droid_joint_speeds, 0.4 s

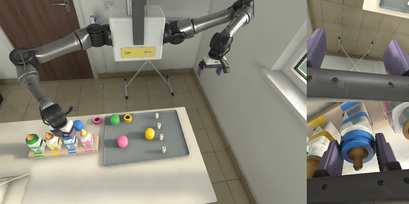R joints 85 65 -101 99 85 -75 -130, 499 -408 140, 0 0 -100, 27 96 0, 53. L joints -16 116 26 130 114 -80 48, 355 346 370, 0 0 -100, 0 -100 0, 94. Torso joints 346. Base. Camera 1008 -81 940, -64 14 -76, 15 99 5

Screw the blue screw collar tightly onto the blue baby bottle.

[-0.01, 0.00, 0.01, 0.00, -0.02, 0.01, 0.20, 0.49, 0.00, 0.00, 0.00, 0.00, 0.00, 0.00, 0.00, 0.00, 0.000, 0.000, 0.000, 0.000]
